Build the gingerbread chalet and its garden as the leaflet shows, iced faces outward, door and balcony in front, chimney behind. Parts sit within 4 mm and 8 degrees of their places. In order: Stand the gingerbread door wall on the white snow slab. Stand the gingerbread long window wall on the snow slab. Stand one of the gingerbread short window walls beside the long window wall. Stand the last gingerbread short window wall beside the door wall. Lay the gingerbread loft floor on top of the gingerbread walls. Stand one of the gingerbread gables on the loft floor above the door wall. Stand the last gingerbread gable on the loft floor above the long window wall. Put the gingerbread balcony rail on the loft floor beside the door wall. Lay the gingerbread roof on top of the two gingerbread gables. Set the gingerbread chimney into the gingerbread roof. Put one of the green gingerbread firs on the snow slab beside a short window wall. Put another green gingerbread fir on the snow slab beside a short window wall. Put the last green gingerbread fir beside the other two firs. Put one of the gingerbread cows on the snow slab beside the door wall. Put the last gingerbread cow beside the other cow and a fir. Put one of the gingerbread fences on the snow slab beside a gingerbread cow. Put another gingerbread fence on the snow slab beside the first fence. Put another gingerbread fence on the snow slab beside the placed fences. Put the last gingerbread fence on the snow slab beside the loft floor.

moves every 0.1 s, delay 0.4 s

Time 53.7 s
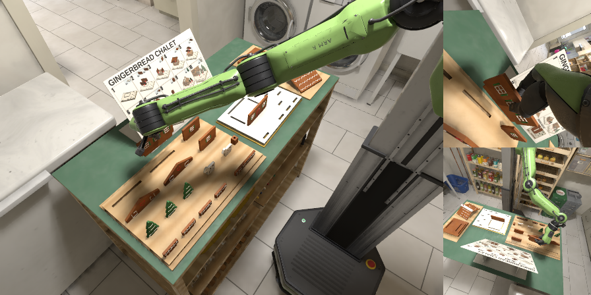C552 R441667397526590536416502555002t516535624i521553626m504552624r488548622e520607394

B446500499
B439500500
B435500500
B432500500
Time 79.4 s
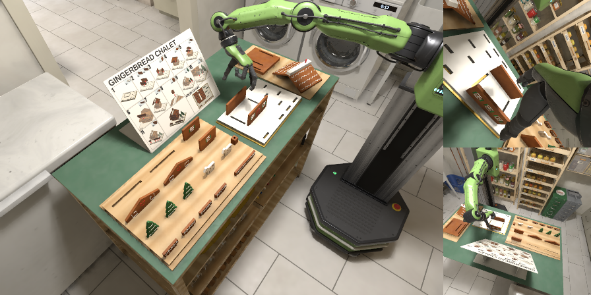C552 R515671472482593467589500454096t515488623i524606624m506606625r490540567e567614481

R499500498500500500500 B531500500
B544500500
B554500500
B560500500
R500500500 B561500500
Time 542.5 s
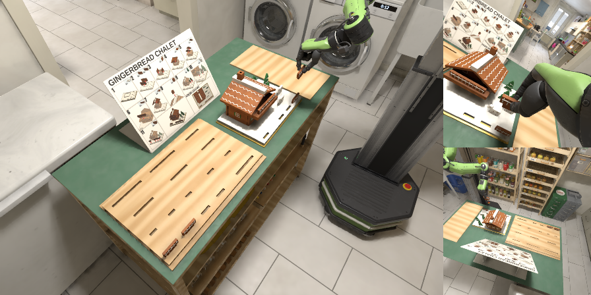C552 R569654467482598503420484558000t516537624i516555625m507545563r489543555e627612524

hold
hold
R500501500500500500500
R500505500e500506500
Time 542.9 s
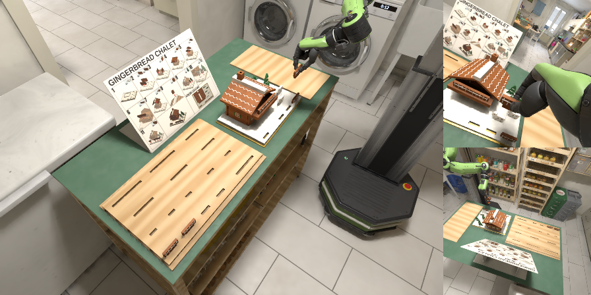C552 R566651465479598500422483561000t516537624i516555625m507545563r489543555e625612522

R500512500e500513500
R501518500e500519500
R500523500e501522500
R500528499e502524500
R501527499e502524499
R501523499e500523500
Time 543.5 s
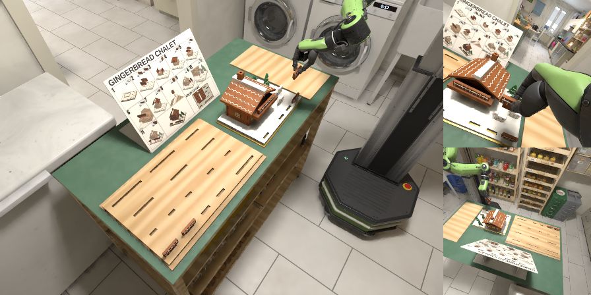C552 R566654465479598500422483561000t516537624i516555625m507545563r489543555e625614522

R500522499e500522500
R500522499e500522500
R500523499e500523500
R500524500e501523500
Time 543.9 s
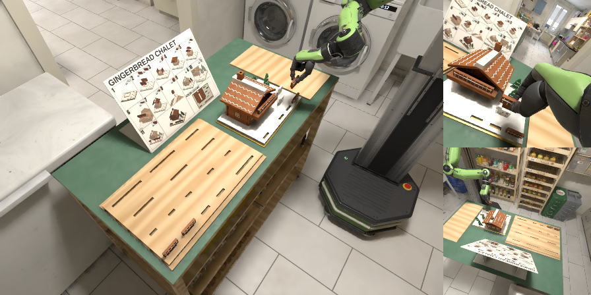C552 R566665465479598499422484561000t516537624i516555625m507545563r489543555e626624522

R501524500e501523500
R501523499e501523500
R500522499e500523499
R500522499e500522500
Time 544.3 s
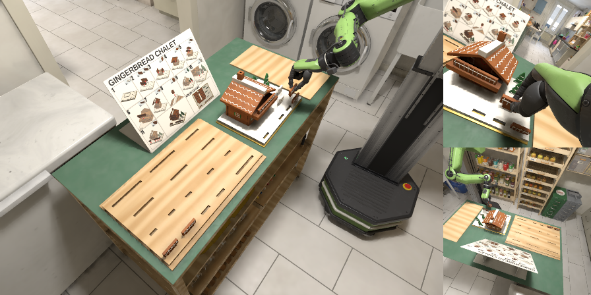C552 R566674465479598499422484561000t516537624i516555625m507545563r489543555e626634522

R500520500e499522500
R501514500e498518500
R501507499e499511500
hold
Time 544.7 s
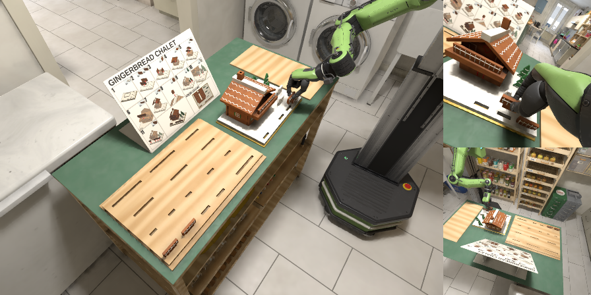C552 R566684465479598499422484561000t516537624i516555625m507545563r489543555e626644522

hold
hold
hold
R500501501
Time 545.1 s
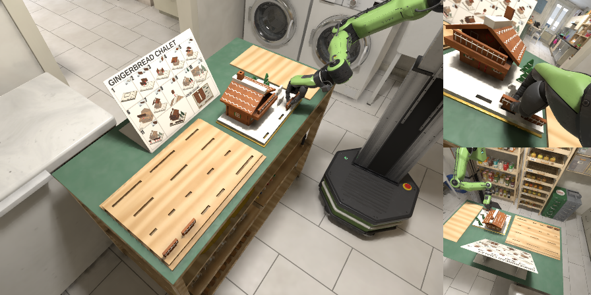C552 R566691465479598500422483561000t516537624i516555625m507545563r489543555e625652522

hold
R500501501500499501500
R500502501500498501500
R500502501
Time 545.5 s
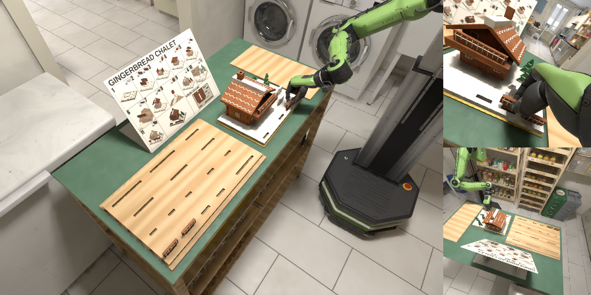C552 R566691465479598500422483561000t516537624i516555625m507545563r489543555e625652522

R500501500500499500500
hold
hold
hold
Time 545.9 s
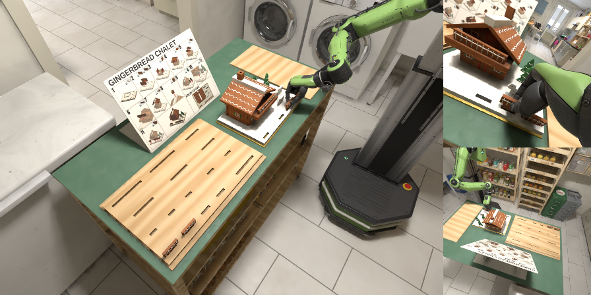C552 R566691466478598499421483559000t516537624i516555625m507545563r489543555e625651523

R500501500
R500502500
R501502500
R501503500e500503501
R500504500e500504501
R500504500e500505501
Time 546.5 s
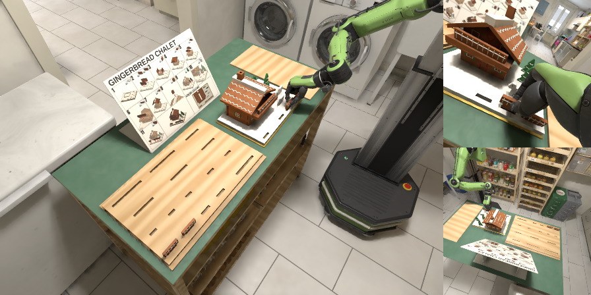C552 R566692466478598499421483559000t516537624i516555625m507545563r489543555e625651523

R500504499e500504501
R500504499e500505501
R500504500e500504501
R500504500e500504501
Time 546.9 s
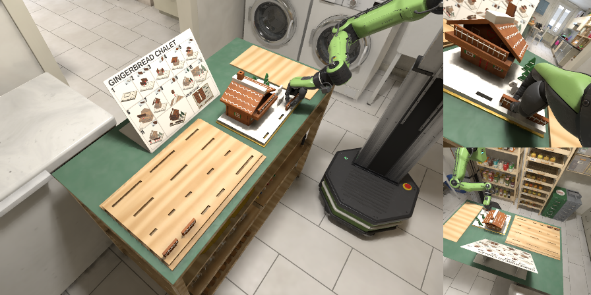C552 R566693466478598499421483559000t516537624i516555625m507545563r489543555e625652524

R500504500e500503501
R500503500e500503501
R500500500
hold
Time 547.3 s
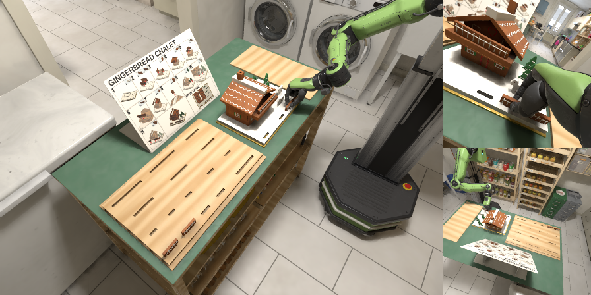C552 R566695466478598499421483559000t516537624i516555625m507545563r489543555e625654523

hold
hold
hold
hold
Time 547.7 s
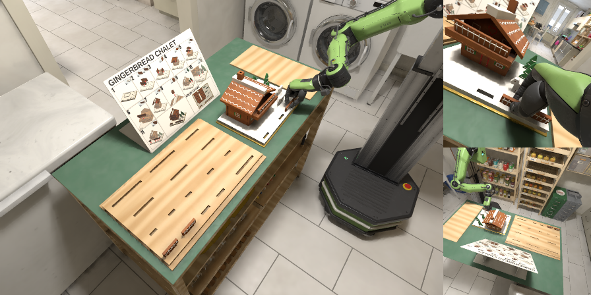C552 R566696466478597499421483559000t516537624i516555625m507545563r489543555e625655523

Rt500504499i500496499
Rt500499500i500501500
Rt500498500i500502500
Rt500497500i500503500
Rt500496500i499504500
hold
Ri499503500m500500502r500498504
Ri500502500m500499507r500499505
Ri500502500m500499505r500500506
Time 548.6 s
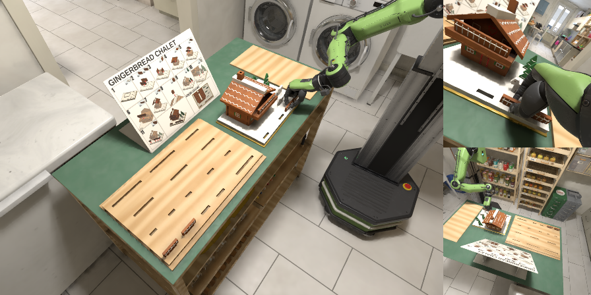C552 R566696466478598499421483559002t515534624i516558625m507545563r489543555e625655523

Rm500499507r501499506
Rm500499505
Rm500500505r501498504
Rr500499502
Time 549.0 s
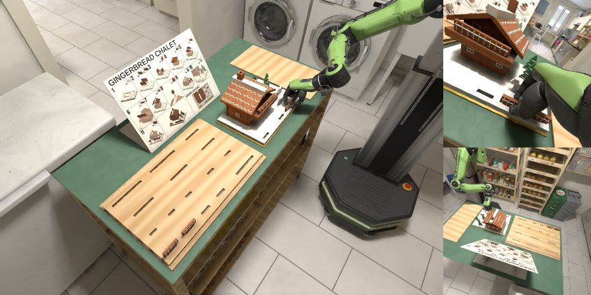C552 R566696466478598499421483559006t515532624i515562625m507544567r489542559e625655523

R500498500e500497500
R500493500e500492500
R500487500e500487500
R501481500e500482500
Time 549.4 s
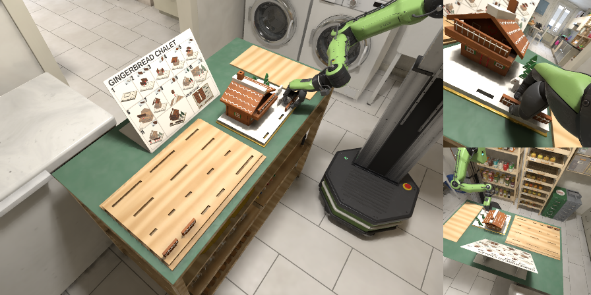C552 R566696466478598499421483559006t515531624i516563625m507543573r490540565e625655523

R501476500e499478500
R500472500e498476500
R499473500e498476500
R500475500e499477500
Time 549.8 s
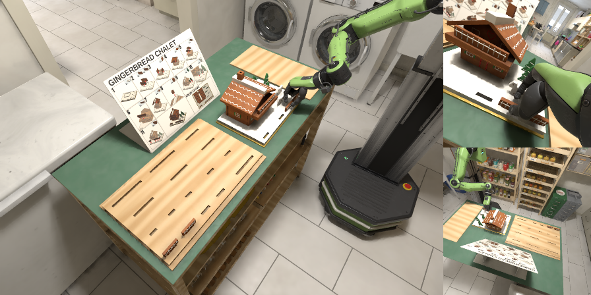C552 R566692466478598499421483559007t515531624i516563625m507544574r490540566e625652523

R500477501e500477501
R500477501e500477501
R500477501e500477500
R500477500e500477500
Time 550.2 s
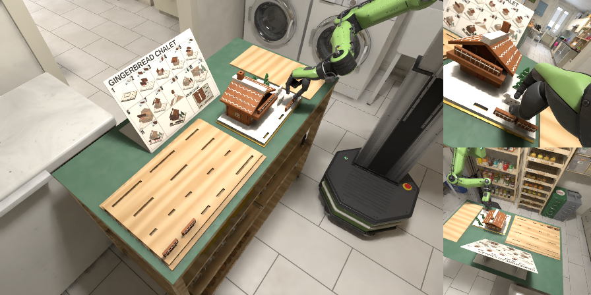C552 R566680466477597499421482559007t515531624i516563625m507544574r490540566e625642523

R500477500e500477500
R500477500e500478500
R500476500e500477500
R500476500e500477500
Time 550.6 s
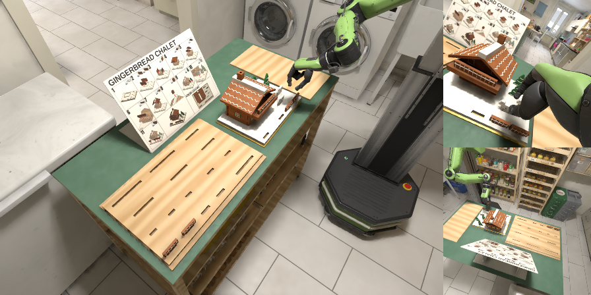C552 R566671466477597499421482559007t515531624i516563625m507544574r490540566e625632523

R500479501e500478501
R500485501e502480501
R500491500e502488501
hold
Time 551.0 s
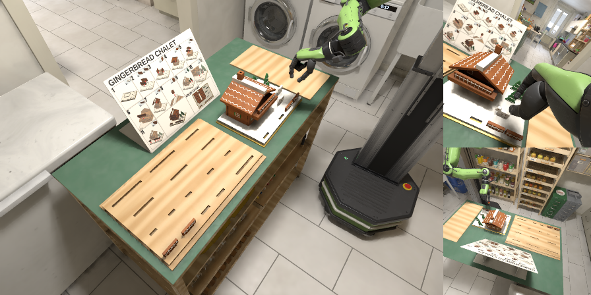C552 R566660466477597499421482559007t515531624i516563625m507544574r490540566e625622523

hold
hold
B503500500
B508500500
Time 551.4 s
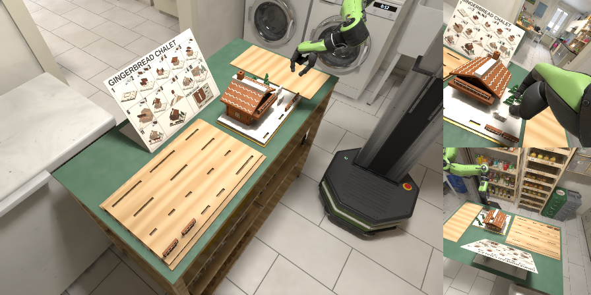C552 R566655466478598499421483559007t515531624i516563625m507544574r490540566e625614523

B515500500
B522500500
B529500500
B536500500
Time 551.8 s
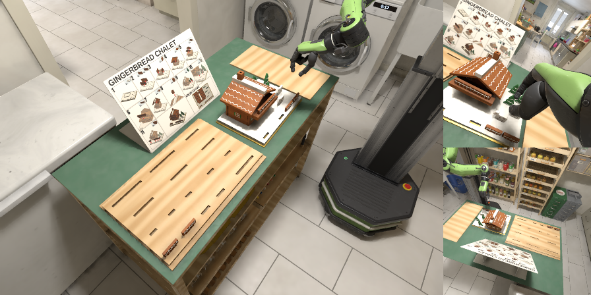C552 R566655465478598499421483559007t515531624i516563625m507544574r490540566e625614523

B542500500
B547500500
B552500500
B558500499
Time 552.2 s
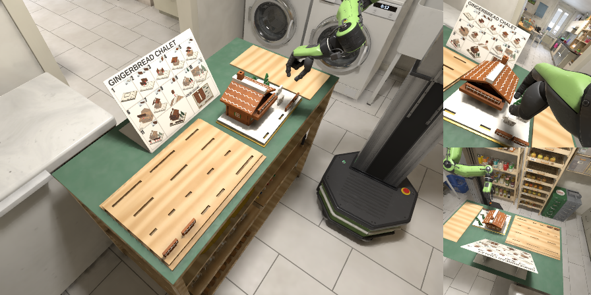C552 R560655457478598499421483559007t515531624i516563625m507544574r490540566e620614516

B562500499
B565500500
B568500500
B571500500
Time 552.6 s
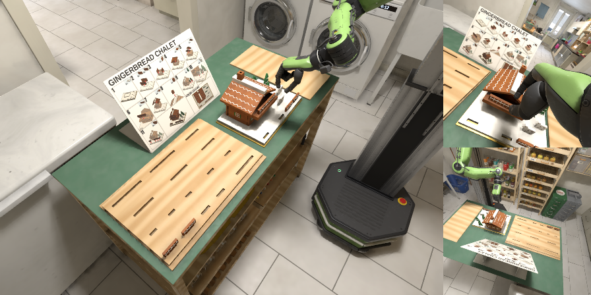C552 R548655440478598499421483559007t515531624i516563625m507544574r490540566e609614500

B572500499
B573500500
R500500500 B574500500
B574500500
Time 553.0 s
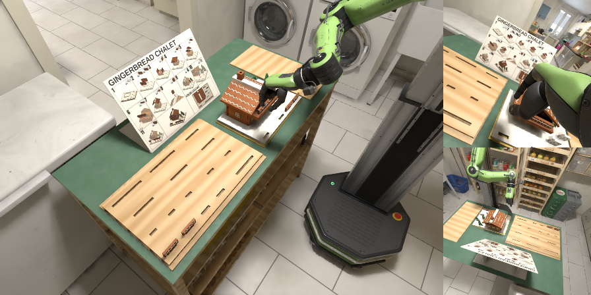C552 R531655416478598499421483559007t515531624i516563625m507544574r490540566e593614477

B572500499
B570500499
B568500500
B565500500
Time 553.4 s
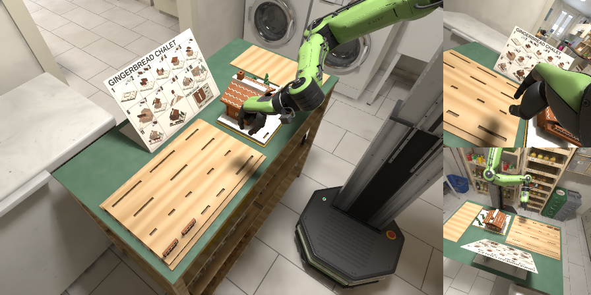C552 R513655391478598499421483559007t515531624i516563625m507544574r490540566e575614452

B562500500
B558500500
B553500500
B547500500
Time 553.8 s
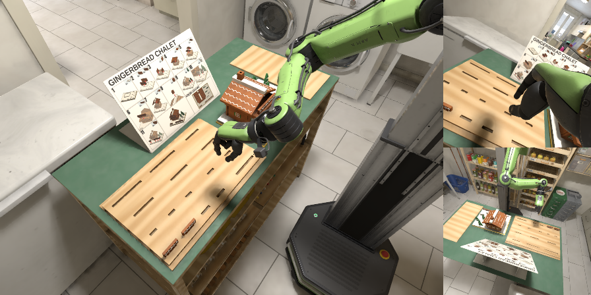C552 R496655366478598499421483559007t515531624i516563625m507544574r490540566e557614427

B542500500
B536500500
B529500499
B522500500
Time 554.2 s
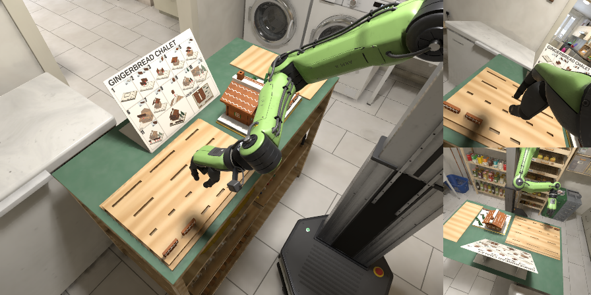C552 R481655347478598499421483559007t515531624i516563625m507544574r490540566e543614406

B516500500
B509500500
hold
hold
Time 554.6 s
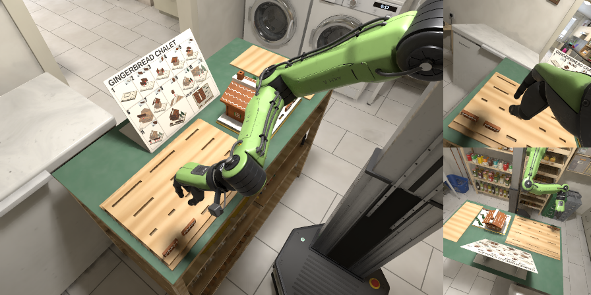C552 R473655335478598499421483559007t515531624i516563625m507544574r490540566e534614394

hold
hold
hold
R500500500t500496500i500504500
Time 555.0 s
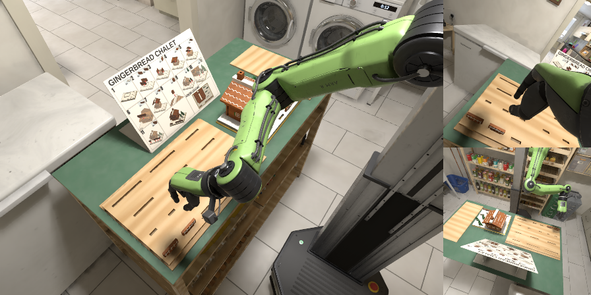C552 R471655332478598499421483559007t515531624i516563625m507544574r490540566e531614390

R500500502t500494500i500505500
R501500505500501501500
R501500506
R500500504500500501500
